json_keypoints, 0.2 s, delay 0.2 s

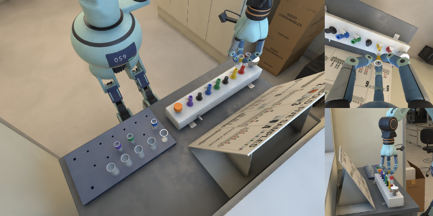R 467 272 138, 0 0 -100, 17 99 0, 12, tips 0 -14 146, 11 7 146, -14 7 146. Base. Camera 746 -203 592, -48 27 -83, 56 83 -5
{"arm": {"points": [466.9, 272.3, 258.1, 464.2, 256.4, 138.1, 469.7, 288.3, 138.1], "thumb": [0.0, -14.5, 145.6], "index": [10.7, 6.7, 146.0], "middle": [-13.6, 7.4, 146.2]}, "base": [0.0, 0.0, 0.000]}

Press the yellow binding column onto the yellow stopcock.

{"arm": {"points": [462.5, 275.7, 253.2, 463.7, 264.9, 133.2, 467.2, 285.2, 133.2], "thumb": [-1.0, -4.9, 141.1], "index": [-3.3, 2.3, 138.7], "middle": [4.4, -1.6, 135.2]}}
